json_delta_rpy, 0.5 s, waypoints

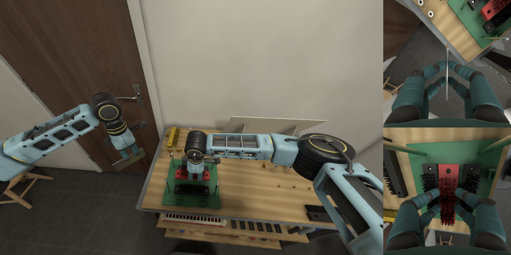R 433 12 105, 14 0 -99, -99 -1 -14, 25, tips 18 -20 130, 19 21 131, -19 21 130, -19 -20 130. L 425 268 213, 0 0 -100, -70 -71 0, 0, tips 19 7 130, 19 -8 130, -19 -8 131, -19 7 131. Base. Head 4 41. Camera 138 9 628, 75 5 -66, 7 -100 0

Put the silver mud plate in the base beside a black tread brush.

{"right": {"position": {"x": 0.5, "y": 0.7, "z": -16.7}, "rotation": {"roll": 0.4, "pitch": -0.3, "yaw": 0.1}, "grip": 0.09, "thumb": {"thumb_x": 0.0, "thumb_y": 10.3, "thumb_z": -3.4}, "index": {"index_x": 0.0, "index_y": -18.0, "index_z": -6.6}, "middle": {"middle_x": 0.0, "middle_y": -17.3, "middle_z": -6.6}, "ring": {"ring_x": 0.0, "ring_y": 16.6, "ring_z": -5.8}}, "left": {"position": {"x": 0.0, "y": -0.5, "z": 0.7}, "thumb": {"thumb_x": 0.0, "thumb_y": -10.9, "thumb_z": -5.1}, "index": {"index_x": 0.0, "index_y": 17.7, "index_z": -9.2}, "middle": {"middle_x": 0.0, "middle_y": 20.0, "middle_z": -10.6}, "ring": {"ring_x": 0.0, "ring_y": -19.9, "ring_z": -10.6}}, "base": {"forward": 0.0, "left": -0.1, "turn_left": 0.0}}
